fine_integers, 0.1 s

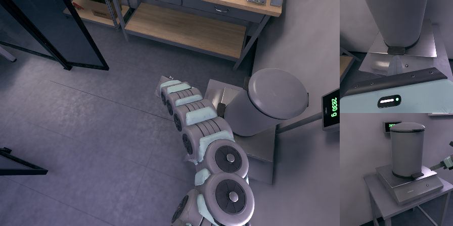R 611 -287 231, -13 -77 -62, -99 16 0, 0. Base. Camera 276 -9 1028, 37 -6 -93, -17 -99 0
61065,-28715,23060,15275,-17904,7334,0,0,0,0

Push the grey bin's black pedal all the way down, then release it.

60365,-33184,22048,15611,-17725,7533,0,7,-9,-3
